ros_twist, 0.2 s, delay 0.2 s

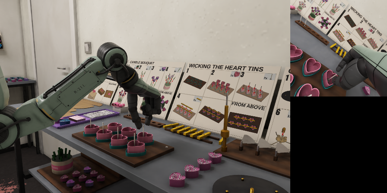R 534 -151 88, 7 0 -100, 100 0 7, 8, tips 20 37 149, 21 76 150, 8 52 89, -13 48 79. Base. Camera -26 -736 329, 68 71 -19, 72 -70 0

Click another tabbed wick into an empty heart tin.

twist: {linear: {x: 0.098, y: 0.133, z: 0.012}, angular: {x: 0.00, y: 0.00, z: 0.00}}
gripper: {position: 0.009}
thumb: {thumb_x: 0.000, thumb_y: 0.000, thumb_z: 0.000}
index: {index_x: 0.000, index_y: 0.000, index_z: 0.000}
middle: {middle_x: 0.000, middle_y: 0.000, middle_z: 0.000}
ring: {ring_x: 0.000, ring_y: 0.000, ring_z: 0.000}
cmd_vel: {linear: {x: 0.000, y: 0.000}, angular: {z: 0.00}}
